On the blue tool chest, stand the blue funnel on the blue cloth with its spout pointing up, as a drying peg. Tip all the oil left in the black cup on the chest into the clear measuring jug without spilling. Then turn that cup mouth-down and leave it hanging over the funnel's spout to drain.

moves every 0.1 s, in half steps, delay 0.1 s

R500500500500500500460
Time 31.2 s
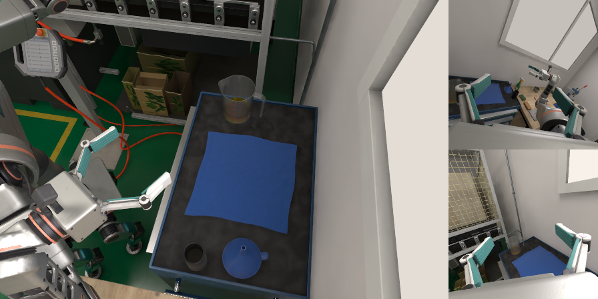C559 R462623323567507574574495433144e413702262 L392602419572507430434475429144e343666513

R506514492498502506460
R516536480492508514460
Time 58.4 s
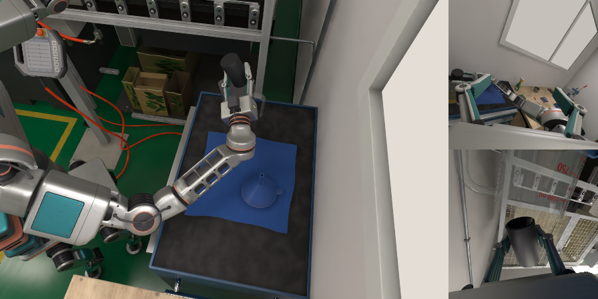C559 R511681432498490599409542502058e443705321 L392602419572507430434475429144e343666513

hold
hold
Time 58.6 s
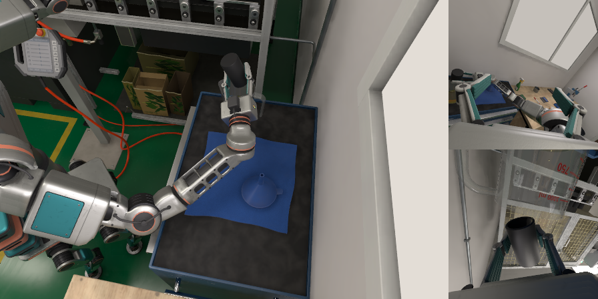C559 R511681432498490599409542502058e443705321 L392602419572507431434475429144e343666513

hold
hold
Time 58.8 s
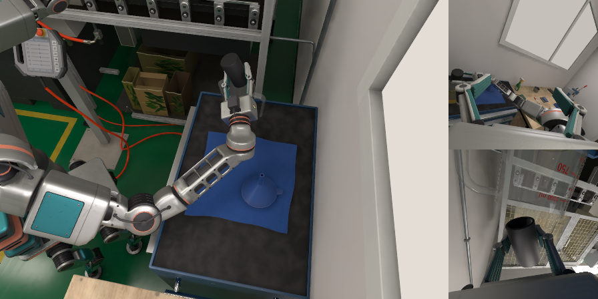C559 R511681432498490599409542502058e443705321 L392602419572507430434475429144e343666513

hold
hold
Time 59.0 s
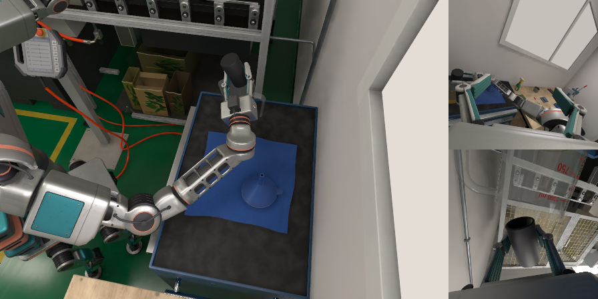C559 R511681432498490599409542502058e443705321 L392602419572507431434475429144e343666513

hold
hold
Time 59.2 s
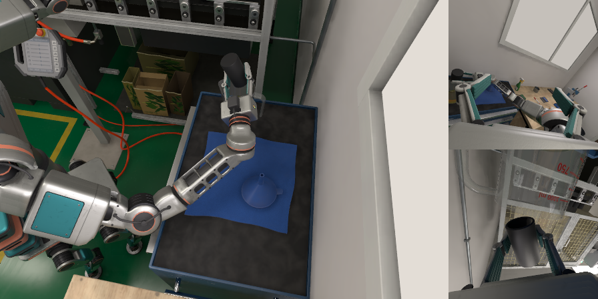C559 R511681432498490599409542502058e443705321 L392602419572507430434475429144e343666513

hold
hold
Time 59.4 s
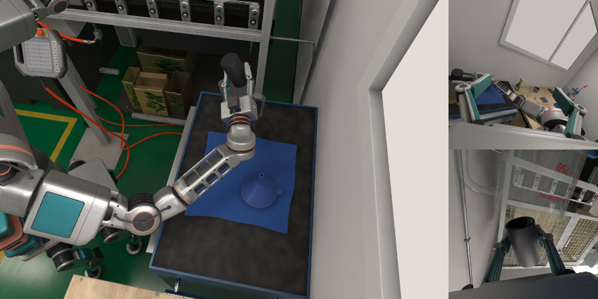C559 R511681432498490599409542502058e443705321 L392602419572507430434475429144e343666513

hold
hold
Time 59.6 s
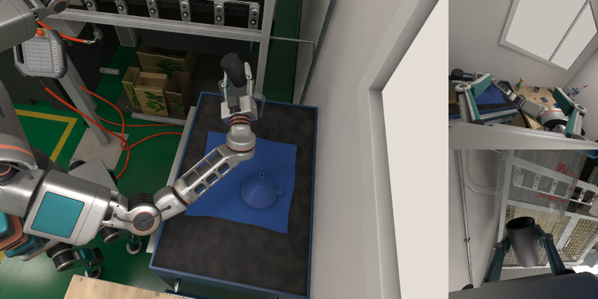C559 R511681432498490599409542502058e443705321 L392602419572507431434475429144e343666513

hold
hold
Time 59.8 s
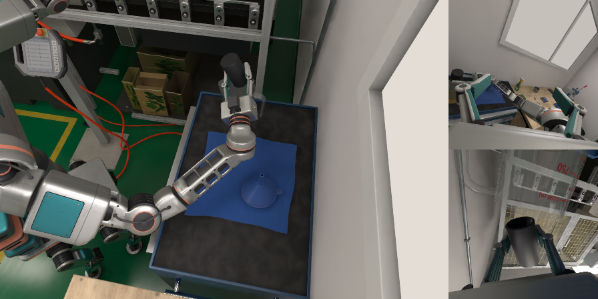C559 R511681432498490599409542502058e443705321 L392602419572507430434475429144e343666513

R503492470498506506500
R506484438496512514500
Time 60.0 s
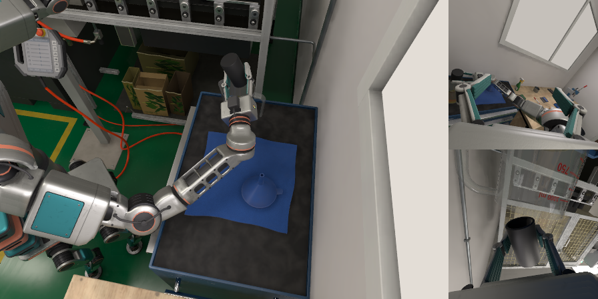C559 R511681432498490599409542502058e443705321 L392602419572507430434475429144e343666513

R508478402494520520500
R509476382493524524500
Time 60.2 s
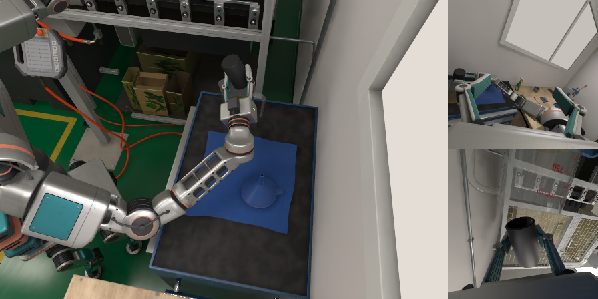C559 R511680428502491600408539505058e442705316 L392602419572507430434475429144e343666513

R511478372493526526500e467486369
R513482370495526526500e463478373
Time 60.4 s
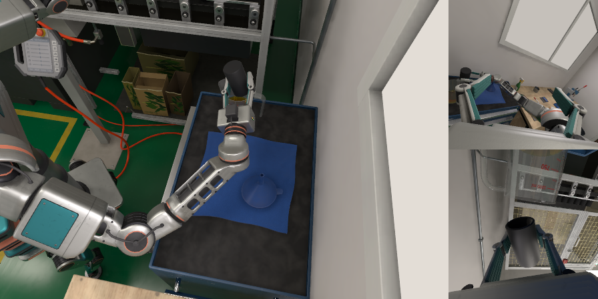C559 R512678418510494599406533511058e440705305 L392602419571507430434475429144e343666513

R519492368495526526500e459470381
R525500369495528526500e457460387
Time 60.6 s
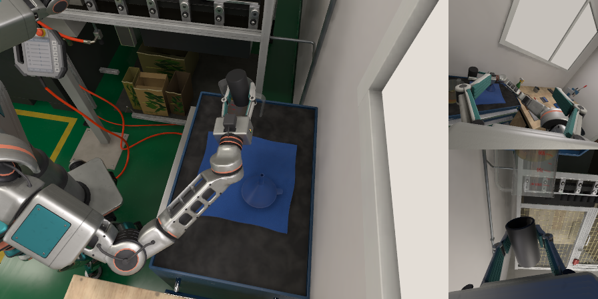C559 R513677406519497598405525519058e437703293 L392602419571507430434475429144e343666513

R531510369497528526500
R535518373497528526500
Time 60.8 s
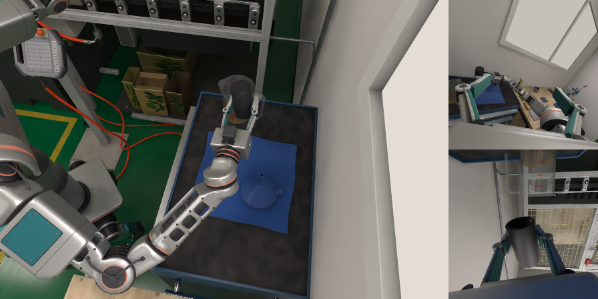C559 R516677391530501596406516529058e431698278 L392602419571507430434475429144e343666513

R541528375497528526500
R545534379497530524500
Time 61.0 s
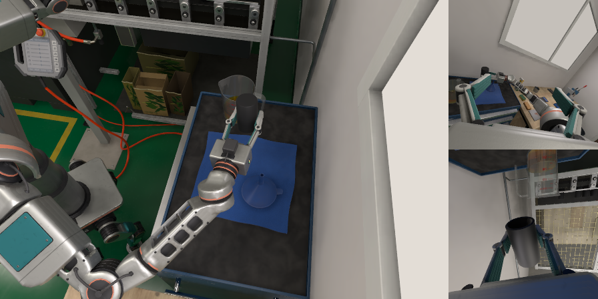C559 R518678382536504593407510535058e428696273 L392602419572507430434475429144e343666513

R545538385498528518500
R543538397496524512500e469478459
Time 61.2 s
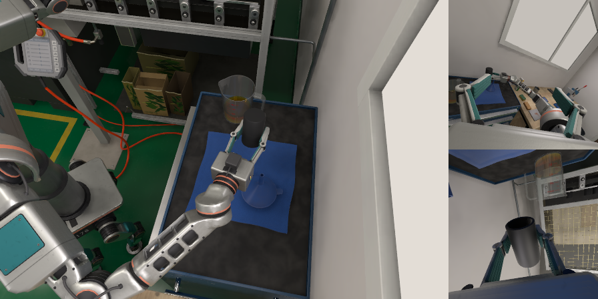C559 R522681371543508590410503543058e425692267 L392602419571507430434475429144e343666513

R538534413494520506500e475488471
R532528433494516504500e482494482
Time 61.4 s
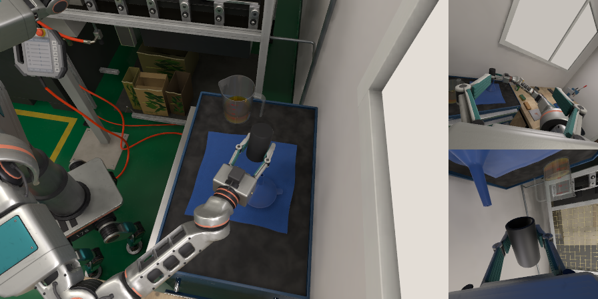C559 R526684362550510586414500550058e421689262 L392602419571507430434475429144e343666513

R519516458e488494488
hold
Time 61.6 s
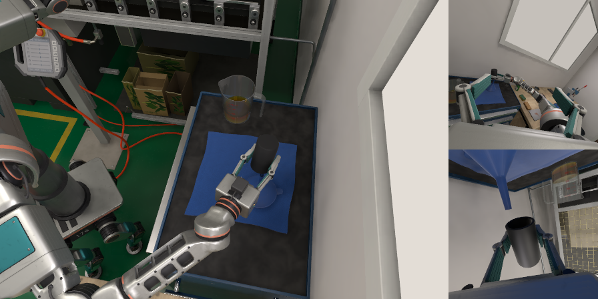C559 R529687355554513583416500555058e420689261 L392602419572507430434475429144e343666513

hold
hold
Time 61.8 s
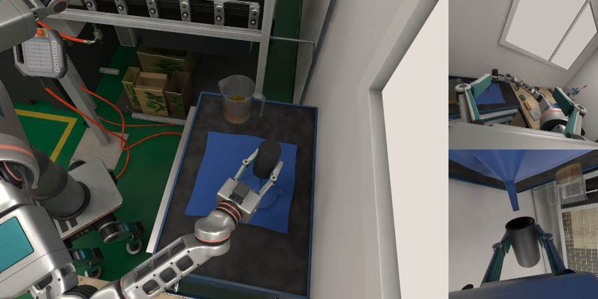C559 R530688353556513582417500556058e419688260 L392602419572507430434475429144e343666513

hold
R500518498
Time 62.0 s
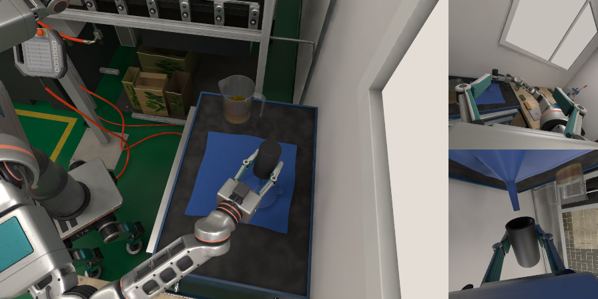C559 R530688353556514582417500556058e419688260 L392602419572507430434475429144e343666513

R502536498500500498500
R502556498
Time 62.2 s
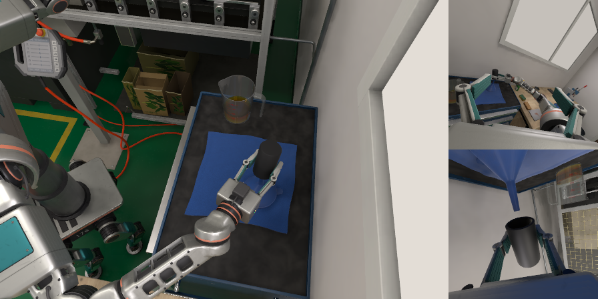C559 R530688353556514582417500556058e419689260 L392602419572507430434475429144e343666513

R502564498
R500568498
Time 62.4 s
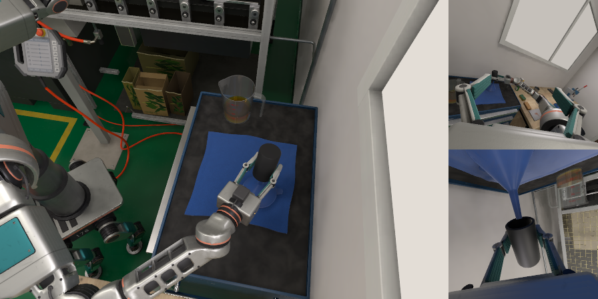C559 R530693352556513582417500556058e418692261 L392602419572507431434475429144e343666513

R500564500
R500556500
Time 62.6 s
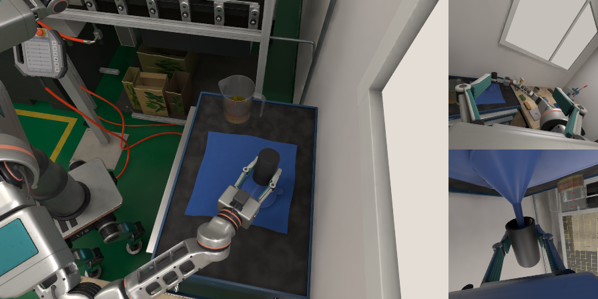C559 R530699352556513582417500556058e417697262 L392602419572507431434475429144e343666513

R500548500
R498538502
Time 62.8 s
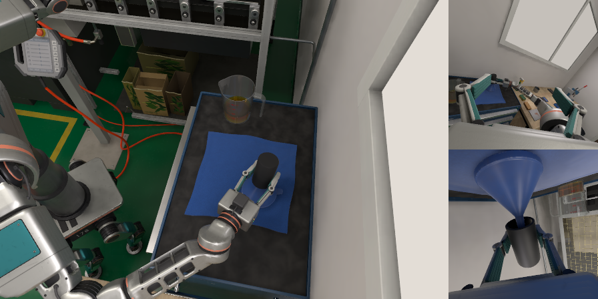C559 R530705352556513582417501556058e417700264 L392602419572507431434475429144e343666513

R498528500
R500516500
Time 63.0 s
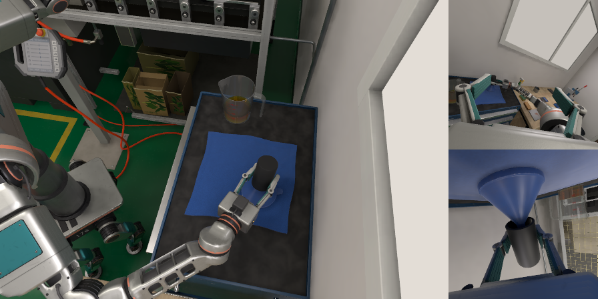C559 R530708352556513582417500556058e416702265 L392602419572507431434475429144e343666513

hold
hold
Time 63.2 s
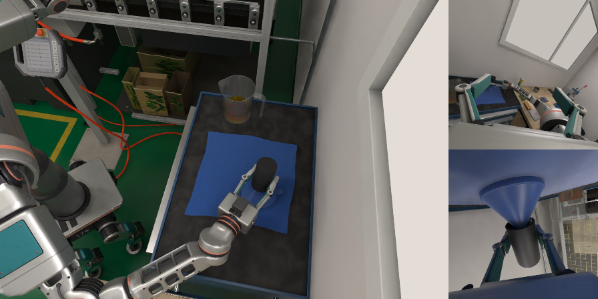C559 R530710352556513582417500556058e416704265 L392602419572507431434475429144e343666513

hold
R500500500500500500540
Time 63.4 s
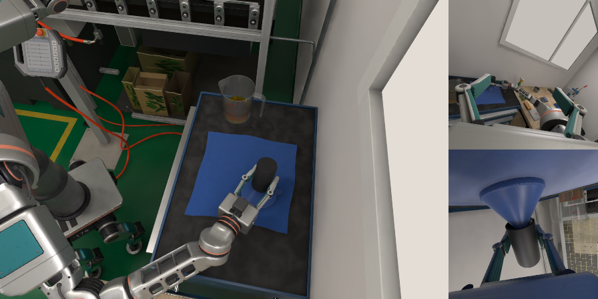C559 R530711352556513582417500556058e416704265 L392602419572507431434475429144e343666513

R500500500500500500540
R500500500500500500540
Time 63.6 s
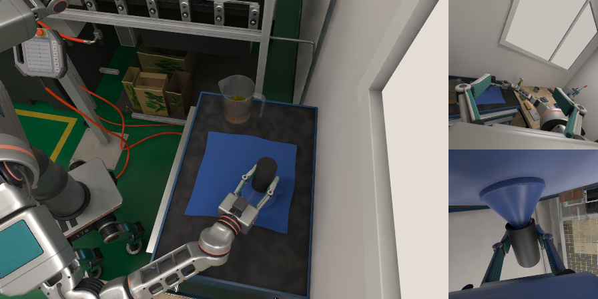C559 R530711352556513582417500556058e416704265 L392602419572507431434475429144e343666513

R500500500500500500534
hold
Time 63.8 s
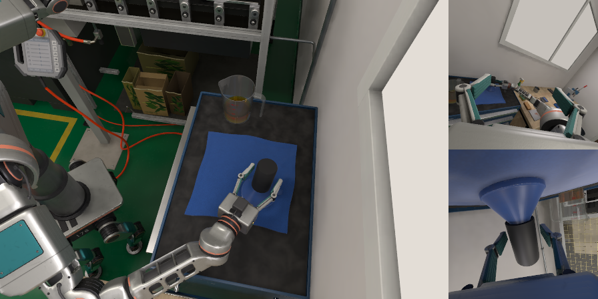C559 R530711352556513582417500556096e416704265 L392602419572507430434475429144e343666513

hold
R498498498
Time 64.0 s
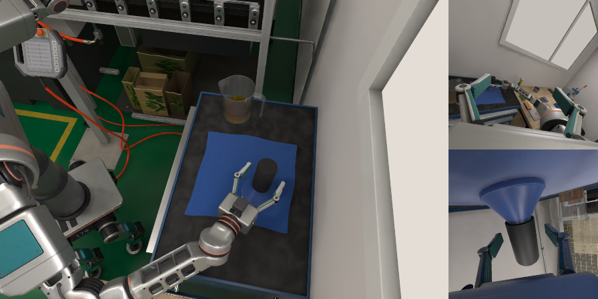C559 R530711352556513582417500556105e416704265 L392602419572507430434475429144e343666513

R490488486496502502500
R481474470494502504500e485462464
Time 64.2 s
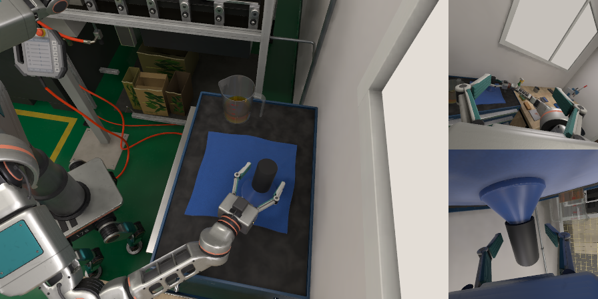C559 R530710352556513582417500556105e416704265 L392602419572507430434475429144e343666513

R469452453490500506500e477434445
R461438445488498510500e473422441
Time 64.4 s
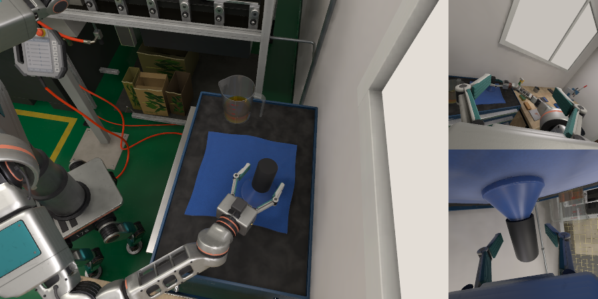C559 R528708349556516581418501557106e413698260 L392602419572507430434475429144e343666513

R457422443484498512500e471422445
R455414443484498512500e469436455
